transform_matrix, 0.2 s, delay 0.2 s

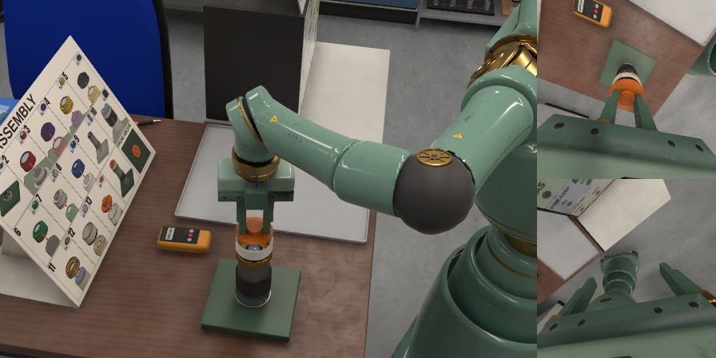R 380 -158 348, 0 0 -100, 0 -100 0, 110. L 353 488 194, 0 0 -100, -82 -58 0, 26. Base. Camera -87 1172 1032, 39 -63 -67, -84 -54 3
right matrix: 1.000 0.000 0.000 0.380 0.000 -1.000 0.002 -0.158 0.000 -0.002 -1.000 0.348; gripper: 0.110
left matrix: 0.576 -0.817 0.000 0.353 -0.817 -0.576 -0.002 0.488 0.002 0.001 -1.000 0.194; gripper: 0.026
base: 0.000 0.000 0.000

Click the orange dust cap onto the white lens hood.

left matrix: 0.576 -0.818 -0.001 0.353 -0.818 -0.576 -0.002 0.486 0.002 0.002 -1.000 0.189; gripper: 0.019
